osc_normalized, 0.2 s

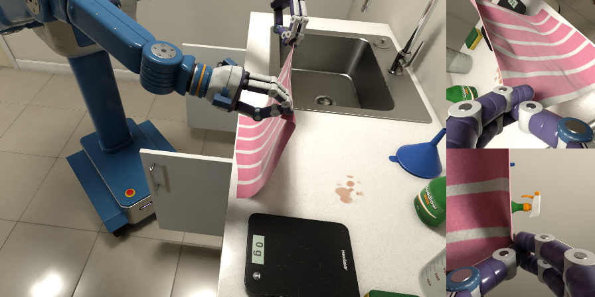R 847 94 1160, 69 68 -25, 18 18 97, 0, tips 0 -2 145, 12 3 146, -12 5 147. L 679 290 1156, 63 -37 -69, -76 -10 -64, 0, tips 0 -5 142, 12 4 143, -12 -6 147. Camera 1103 -272 1526, -50 43 -75, 62 78 4

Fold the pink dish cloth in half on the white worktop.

[0.000, 0.000, 0.000, 0.000, 0.000, 0.000, 1.00, 0.000, 0.000, 0.000, 0.000, 0.000, 0.000, 0.000, 0.000, 0.000, 0.000, 0.000, 0.000, 0.000, 0.000, 0.000, 1.00, 0.000, 0.000, 0.000, 0.000, 0.000, 0.000, 0.000, 0.000, 0.000]
